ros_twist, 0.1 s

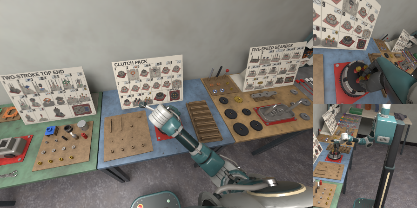R 470 -143 905, 1 1 -100, 72 -70 0, 2, tips 15 34 125, 16 56 126, 7 45 66, -10 42 58, -21 41 53. Base. Head -11 53. Camera 125 -16 1527, 59 -11 -80, -19 -98 0

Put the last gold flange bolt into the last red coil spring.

twist: {linear: {x: -0.001, y: -0.006, z: 0.000}, angular: {x: 0.00, y: 0.00, z: 0.00}}
gripper: {position: 0.000}
thumb: {thumb_x: 0.000, thumb_y: 0.000, thumb_z: 0.000}
index: {index_x: 0.000, index_y: 0.000, index_z: 0.000}
middle: {middle_x: 0.000, middle_y: 0.000, middle_z: 0.000}
ring: {ring_x: 0.000, ring_y: 0.000, ring_z: 0.000}
little: {little_x: 0.000, little_y: 0.000, little_z: 0.000}
cmd_vel: {linear: {x: 0.000, y: 0.000}, angular: {z: 0.00}}
head: {pan: 0.00, tilt: 0.00}
